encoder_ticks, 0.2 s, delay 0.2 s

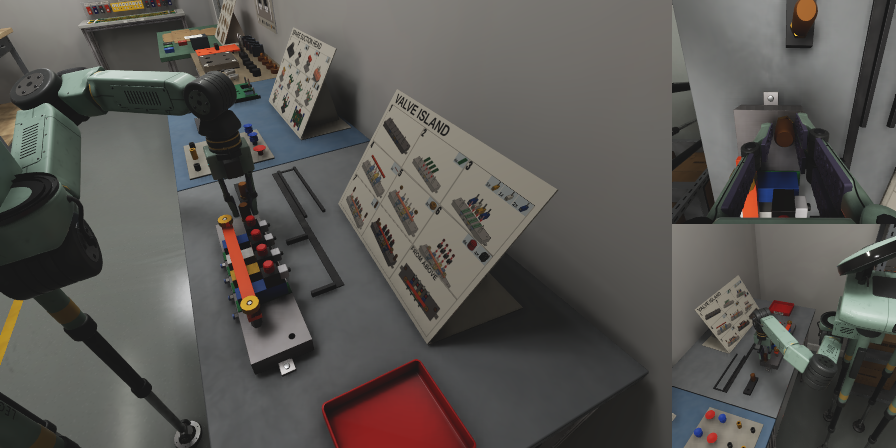R joints -94 109 72 131 64 90 -131, 531 127 73, 0 0 -100, 100 1 0, 27. Torso joints 616. Base. Camera 500 -524 517, 27 72 -64, 91 -40 -6
982,3288,2867,3543,2777,3075,553,27,616,0,0,2048

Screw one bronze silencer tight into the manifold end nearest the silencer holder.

973,3318,2877,3541,2762,3048,244,21,616,0,0,2048
